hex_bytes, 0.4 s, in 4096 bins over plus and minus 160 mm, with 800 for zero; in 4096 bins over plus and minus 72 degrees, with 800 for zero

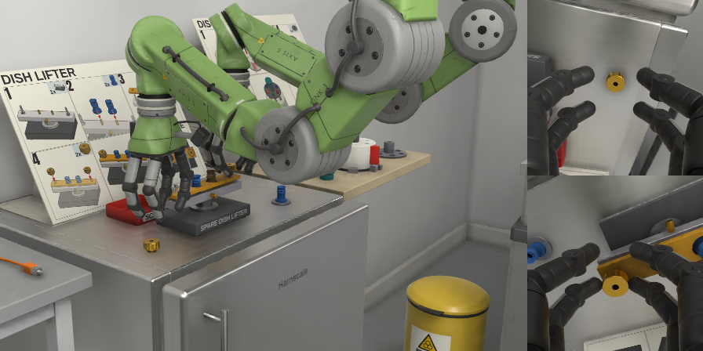R -54 328 1251, 0 100 0, -85 0 -53, 25, tips 18 -21 146, 18 20 147, -18 20 147, -18 -21 146. L -163 343 1049, 0 100 0, -46 0 -89, 37, tips 18 26 146, 18 -26 146, -18 -27 146, -18 26 147. Base. Camera 422, 0 27 96, 100 -1 0

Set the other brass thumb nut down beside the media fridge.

800800800800800800E6C8008477FF8007B08008008047F78007F2804800800800800800800B59800800800800800800800800800800800800800800800
